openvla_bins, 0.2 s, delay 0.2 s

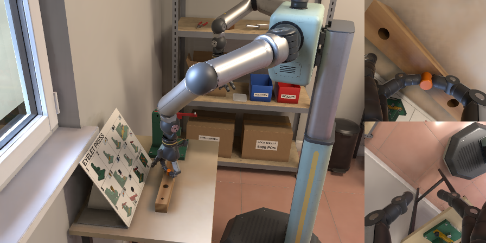R 182 -193 1963, -1 89 47, 68 35 -65, 39, tips 0 -29 145, 23 102 129, 0 27 147, -23 102 129. L -55 215 1519, -4 87 49, 61 40 -68, 12, tips 0 17 129, 23 -82 144, 0 -13 130, -23 -87 141. Base. Camera 944, 1 -88 -47

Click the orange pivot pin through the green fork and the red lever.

128 128 128 128 128 128 78 128 128 128 128 128 128 128 128 128 128 128 128 128 114 121 128 128 128 0 128 128 128 128 129 129 128 128 128 128 128 128 128 128 128
